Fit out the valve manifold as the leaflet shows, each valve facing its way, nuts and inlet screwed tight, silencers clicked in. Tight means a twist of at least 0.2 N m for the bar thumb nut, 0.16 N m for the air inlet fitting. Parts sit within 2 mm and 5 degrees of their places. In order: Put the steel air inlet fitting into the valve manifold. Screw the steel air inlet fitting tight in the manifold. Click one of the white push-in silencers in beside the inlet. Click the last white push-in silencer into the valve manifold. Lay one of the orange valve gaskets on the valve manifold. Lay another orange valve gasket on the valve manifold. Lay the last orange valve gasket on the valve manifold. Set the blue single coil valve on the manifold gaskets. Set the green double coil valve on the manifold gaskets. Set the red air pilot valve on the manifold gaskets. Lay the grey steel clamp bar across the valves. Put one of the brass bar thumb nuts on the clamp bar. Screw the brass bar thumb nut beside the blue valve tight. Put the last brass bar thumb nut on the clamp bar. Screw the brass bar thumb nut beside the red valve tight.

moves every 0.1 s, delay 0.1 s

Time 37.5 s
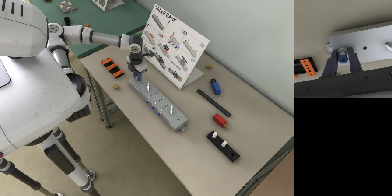C554 R484724447500600500548500412023e395652445

R500500501500553500500e498510501
R500500501500553500500
R500500501500553500500
R500500501500553500500
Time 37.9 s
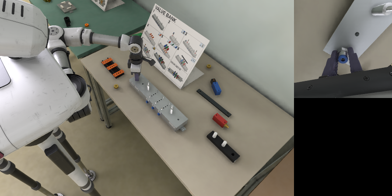C554 R484724447500600500473500404023e394656446

R500500501500553500500
R500500501500554500500
R500500501500554500500
R500500501500553500500
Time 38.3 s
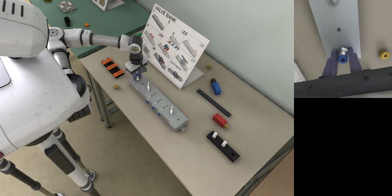C554 R484724447500600500409500460023e394658446

R500500501500553500500
R500500501500553500500
R500500501500553500500
R500500500500554500500
